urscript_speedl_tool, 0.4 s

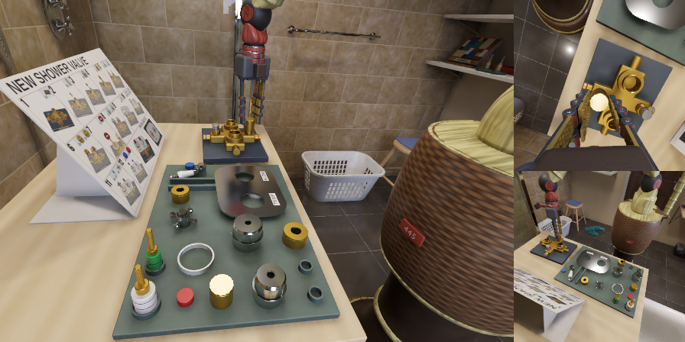R -2 269 784, 0 100 0, -82 0 -57, 33. Camera 372, 4 51 86, 100 -8 0

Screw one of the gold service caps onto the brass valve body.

speedl(in_tool([0.000, 0.000, 0.010, 0.00, 0.00, 0.00]), a=5)
rq_move(200)
